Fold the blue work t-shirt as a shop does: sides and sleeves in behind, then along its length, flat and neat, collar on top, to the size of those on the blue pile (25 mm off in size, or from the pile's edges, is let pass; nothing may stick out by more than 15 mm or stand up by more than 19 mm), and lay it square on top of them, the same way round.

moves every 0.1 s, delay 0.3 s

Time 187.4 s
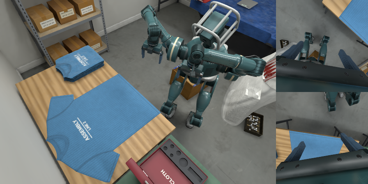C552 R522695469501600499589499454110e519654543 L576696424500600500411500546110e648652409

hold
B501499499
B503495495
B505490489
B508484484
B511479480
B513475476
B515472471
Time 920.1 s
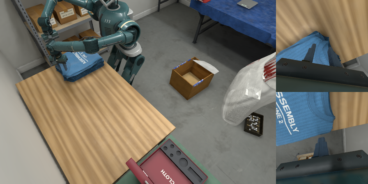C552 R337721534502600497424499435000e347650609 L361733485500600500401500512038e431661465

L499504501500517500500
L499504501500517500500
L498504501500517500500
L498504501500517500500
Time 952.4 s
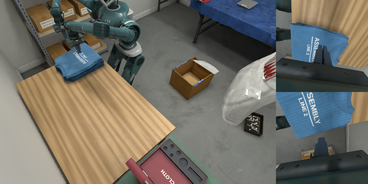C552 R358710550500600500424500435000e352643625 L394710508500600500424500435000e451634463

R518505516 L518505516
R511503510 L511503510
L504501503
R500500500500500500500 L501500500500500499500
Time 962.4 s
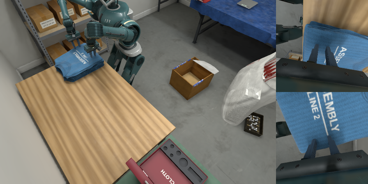C552 R371739556509599490424500435034e348657630 L411738528491599510424500435022e441638468

R499515499 L500514500
R500510500 L500510500
hold
hold
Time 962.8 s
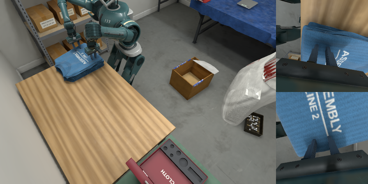C552 R371744556509599490424500435034e346662630 L411744527491599510424500435022e438640470

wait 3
R500501500
R500502500 L500502500
R500503500
L500502500
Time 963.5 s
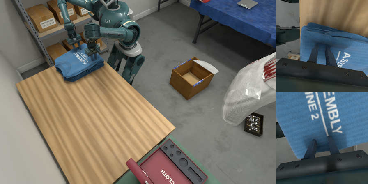C552 R371746556509599490424500435034e346663629 L411745527491599510424500435022e436641470

R500502500 L500502500
R500502500 L500503500
R500502500
R500503500
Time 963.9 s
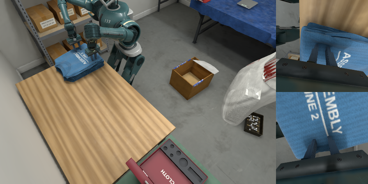C552 R371747556509599490424500435034e346663629 L411746528491599510424500435022e436642470

L500502500
L500503500
R500502500
hold
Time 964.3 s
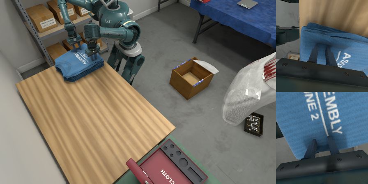C552 R371747556508599490424500435034e346663629 L411746528491599510424500435022e436642470

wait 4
R500493500500500499500 L500493499501500500500
R500484500 L500484499
R500481500 L500481499
R500482500 L500482500
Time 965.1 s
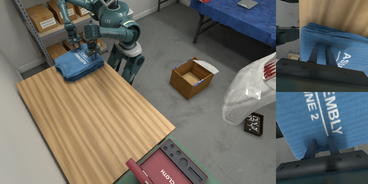C552 R371747556509599490424500435034e346663629 L411746528491599510424500435022e436642470

R499483500 L500482500
R500483500500500500521 L500482500500500500533
R501482501499500499500 L498482497
R501481502 L496481494501500501500
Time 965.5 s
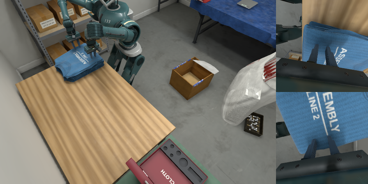C552 R371739556509599489424500435034e347661631 L411738527491599511424500435022e440639468

R501481503499500499500e505493510 L495480492502500501500e517494491
R501481503499500499500e505493510 L496481492502500501500
R501482503499500499500e505495510 L496481492501500501500
R501482503499500499500 L496481492501500501500
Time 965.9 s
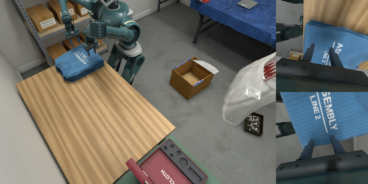C552 R371731557510599488424500435055e349659634 L410730526490599512424500435049e446636465

R501481503499499498500 L495480492501500502500
R501480502498500498500 L495480493501500502500
R500481503 L496481493501500501500
R501483503499500499500 L496482493502500501500
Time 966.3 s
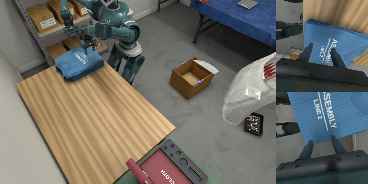C552 R371722558512598486424500435055e351657639 L408722522488598514424500435055e453634461

R501489501 L498489495
L499497498500500500500
hold
hold
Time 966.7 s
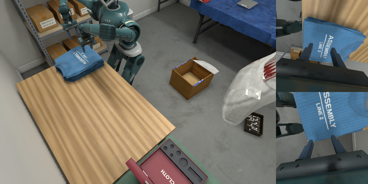C552 R372714559514598484424500435055e353656642 L406714519486598517424500435055e460634458

hold
hold
R504493505500500500540 L505492505500500500540
R509485509499500500540 L510484509501500500540
R512480511499500500540 L512480511501500501540
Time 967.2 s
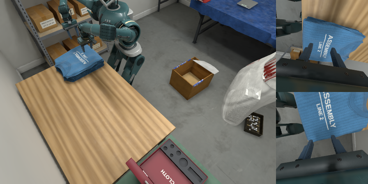C552 R372714559514598484424500435055e353656642 L406713519486598516424500435055e460634458

R512481511499500499540 L512480510501500501540
R512482510499499499534 L512481510501500500536e511489504
R511482510 L512481511501500500500
R512481511 L512481511
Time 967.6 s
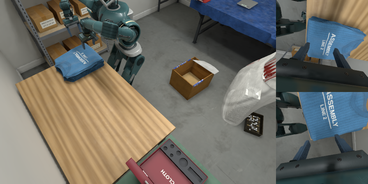C552 R376708563514598483424500435081e355656646 L410707523485597517424500435078e463632458

R511482510500500499500 L511483509
R506489506 L507489506
R502497502
Re502497501
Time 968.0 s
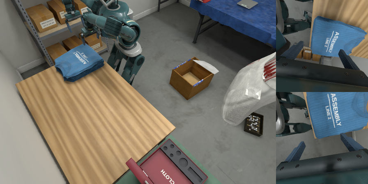C552 R381699567515597482424500435110e358655650 L415699527485597518424500435110e468627460

L499500499500500501500
L500500500
hold
B499500500
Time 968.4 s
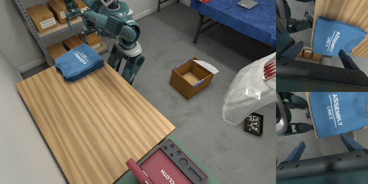C552 R382698568516597482424500435110e359655651 L416697528485597518424500435110e469626461

B492500500
B479500500
L502499501500500500500 B464500500
B451500499
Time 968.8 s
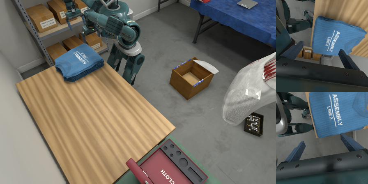C552 R382698568516597482424500435110e359654651 L416697528484597518424500435110e469626461

B444500499
B441500500
B443500500
B450500500
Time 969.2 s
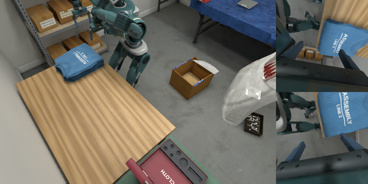C552 R396698578516597482424500435110e370654660 L430697538484597518424500435110e480627469

B460500499
L498501499 B474500500
B489500500
hold
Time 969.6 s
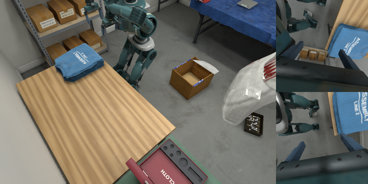C552 R415697592516597482424500435110e390654674 L449696552484597518424500435110e500627483

hold
hold
hold
hold
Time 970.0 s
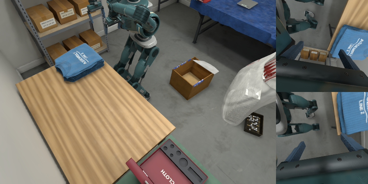C552 R418698595516597482424500435110e396654679 L452697555484597518424500435110e506627487

hold
hold
hold
hold
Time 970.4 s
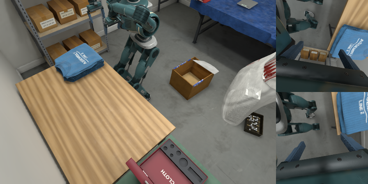C552 R418698595516597482424500435110e396654678 L452697555484597518424500435110e505627487

hold
hold
hold
hold
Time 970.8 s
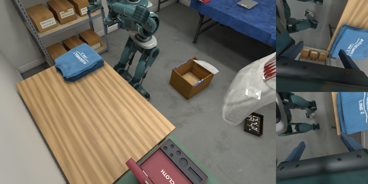C552 R418698595516597482424500435110e396654678 L452697555484597518424500435110e505627487

hold
hold
hold
hold
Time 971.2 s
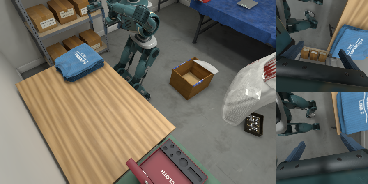C552 R418698595516597482424500435110e396654678 L452697555484597518424500435110e505627487

done
